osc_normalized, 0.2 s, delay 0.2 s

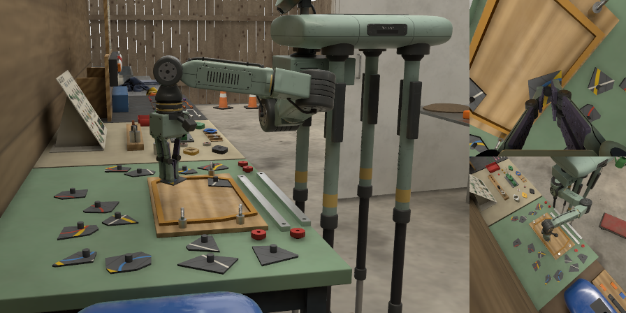R 595 330 92, 0 0 -100, 82 57 0, 12. Base. Camera 696 1623 428, -19 -96 -22, -98 20 0

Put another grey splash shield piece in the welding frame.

[-0.264, 0.192, -0.001, 0.002, 0.005, -0.298, 1.00, 0.000, 0.000, 0.000]
